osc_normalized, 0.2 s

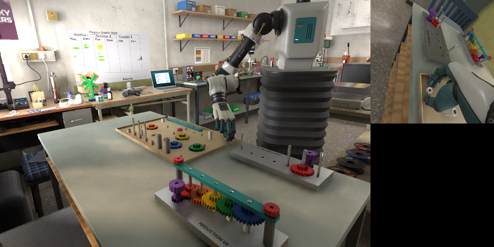R 402 -338 839, 0 0 -100, 93 37 0, 24, tips 15 27 124, 23 66 125, 6 67 125, -10 40 66, -21 39 59. Base. Camera 1259 -332 1160, -93 -19 -30, -20 98 -3

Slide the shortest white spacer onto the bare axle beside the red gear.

[0.000, 0.000, 0.000, 0.000, 0.000, 0.000, 0.68, 0.000, 0.024, 0.000, 0.000, -0.034, -0.001, 0.000, -0.032, 0.000, 0.000, 0.000, 0.000, 0.000, 0.000, 0.000, 0.000, 0.000, 0.000]
